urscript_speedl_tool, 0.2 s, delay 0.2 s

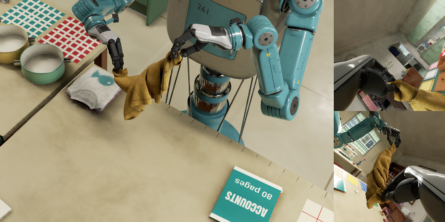R -41 1105 1073, 33 71 -63, 32 -71 -63, 0, tips 13 46 124, 21 46 123, 5 57 128. L 111 915 951, -69 71 -15, 69 71 16, 0, tips 14 -37 125, 22 -49 125, 8 -50 125. Base. Camera 2166, 7 77 64, 100 -9 0

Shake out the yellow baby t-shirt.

speedl(in_tool([0.000, 0.000, 0.000, 0.00, 0.00, 0.00]), a=5) # right
rq_move(255) # right
set_thumb([0.000, 0.000, 0.000]) # right
set_index([0.000, 0.000, 0.000]) # right
set_middle([0.000, 0.000, 0.000]) # right
speedl(in_tool([0.000, 0.000, 0.000, 0.00, 0.00, 0.00]), a=5) # left
rq_move(255) # left
set_thumb([0.000, 0.000, 0.000]) # left
set_index([0.000, 0.000, 0.000]) # left
set_middle([0.000, 0.000, 0.000]) # left
set_base([0.000, 0.000, 0.00])
